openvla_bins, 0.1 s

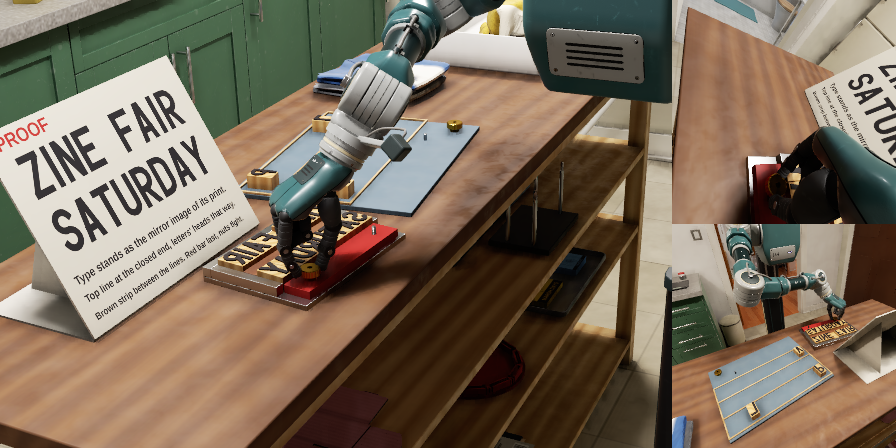R -35 50 1402, 4 91 42, -92 20 -33, 9, tips 13 30 124, 16 63 125, 6 45 63, -10 43 56, -22 41 51. Base. Camera 664, -5 -91 -41

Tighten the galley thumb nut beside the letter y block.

128 128 128 128 128 128 21 125 122 130 128 134 130 128 128 128 128 128 128 128 128 128 128 128 128
